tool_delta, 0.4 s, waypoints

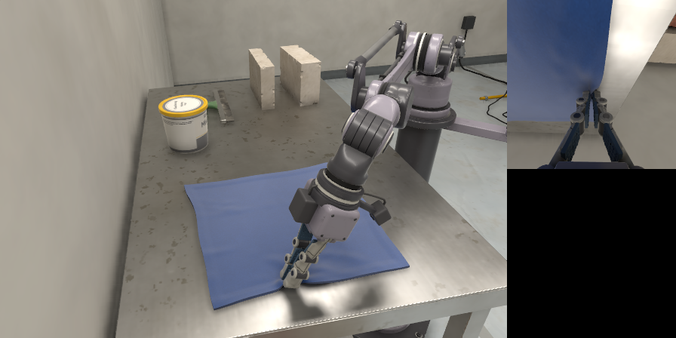R 43 438 402, -37 92 -9, 23 0 -97, 4. Camera 460, -2 53 85, 100 3 0

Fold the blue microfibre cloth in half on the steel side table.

R500497502500502500502
